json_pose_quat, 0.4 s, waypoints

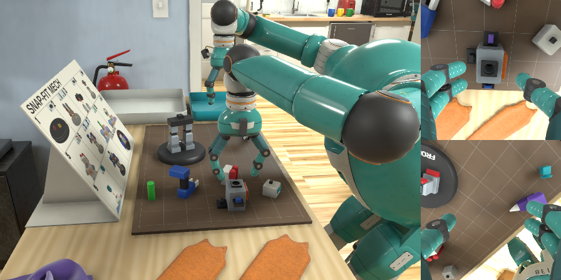R 449 -114 990, 0 0 -100, -67 -75 0, 82, tips 0 -50 145, 12 49 147, -12 48 147. L 433 233 926, 0 0 -100, -100 -8 0, 57, tips 0 38 146, 12 -37 147, -12 -36 147. Base. Camera 512 914 1302, -2 -91 -41, -100 2 1
{"right": {"position": [0.449, -0.114, 0.990], "rotation": [0.001, -0.934, 0.357, 0.002], "gripper": 0.082, "thumb": [0.000, -0.050, 0.145], "index": [0.012, 0.049, 0.147], "middle": [-0.012, 0.048, 0.147]}, "left": {"position": [0.433, 0.233, 0.926], "rotation": [0.001, -0.733, 0.680, 0.001], "gripper": 0.057, "thumb": [0.000, 0.038, 0.146], "index": [0.012, -0.037, 0.147], "middle": [-0.012, -0.036, 0.147]}, "base": [0.000, 0.000, 0.000]}

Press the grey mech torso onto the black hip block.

{"right": {"position": [0.380, -0.162, 0.979], "rotation": [-0.001, -0.974, 0.227, 0.003], "middle": [-0.012, 0.049, 0.147]}, "left": {"position": [0.433, 0.233, 0.899], "rotation": [0.001, -0.730, 0.683, 0.000], "gripper": 0.058, "middle": [-0.012, -0.037, 0.147]}}
